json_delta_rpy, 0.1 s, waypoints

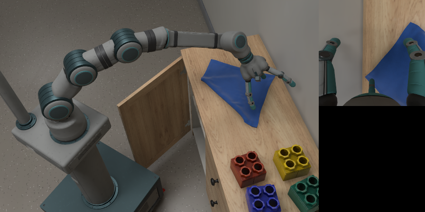R 629 -615 897, 12 -57 -81, -17 79 -58, 184, tips 0 -106 179, 92 53 179, -91 53 179. Camera -405 -928 2152, 45 42 -79, 57 -81 -11

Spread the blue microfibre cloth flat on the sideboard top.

{"arm": {"position": {"x": 1.6, "y": 1.1, "z": -4.0}, "rotation": {"roll": 0.4, "pitch": -0.2, "yaw": -0.2}, "grip": 0.99, "thumb": {"thumb_x": 0.0, "thumb_y": 6.9, "thumb_z": 1.2}, "index": {"index_x": -2.0, "index_y": -1.0, "index_z": 1.0}, "middle": {"middle_x": 2.0, "middle_y": -1.0, "middle_z": 1.0}}}
